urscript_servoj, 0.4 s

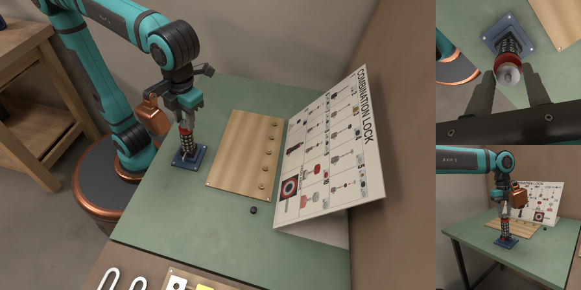R joints 44 -19 112 0 87 90, 345 -279 161, -1 0 -100, 72 -70 -1, 36. Camera 406 -769 655, 4 63 -78, 100 -6 0
servoj([0.7748, -0.3329, 1.9525, -0.0019, 1.5271, 1.5667])
rq_move(171)

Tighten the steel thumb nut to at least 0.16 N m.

servoj([0.7721, -0.3354, 1.9542, -0.0044, 1.5207, 0.5220])
